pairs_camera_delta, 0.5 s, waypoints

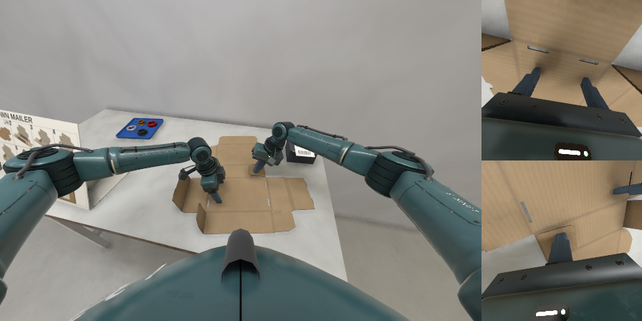R 66 39 674, -38 66 65, -93 -26 -27, 0. L -81 114 614, 20 69 69, -1 -71 71, 79. Base. Head 0 45. Camera 530, 0 -71 -70

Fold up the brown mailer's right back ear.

R: position x=+53 y=-33 z=-29 rotation rx=-0.1 ry=+0.1 rz=+0.0 grip=+1 | L: position x=+0 y=+11 z=+11 rotation rx=+0.1 ry=+0.1 rz=-0.1 | base forward=+0 left=+0 turn_left=+0.0
